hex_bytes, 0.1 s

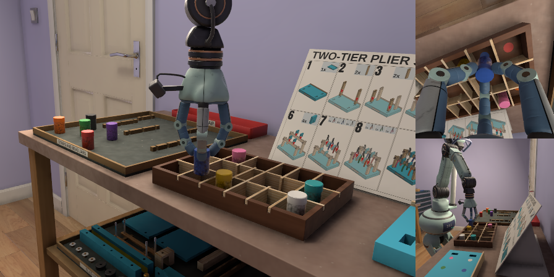R -3 197 650, 0 100 0, 1 0 100, 24, tips 0 -21 146, 17 10 146, -17 10 146. Base. Camera 280, 1 26 97, 100 -4 0

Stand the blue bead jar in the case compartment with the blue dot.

800800831800800800EF3800800800800800800800800800800800800
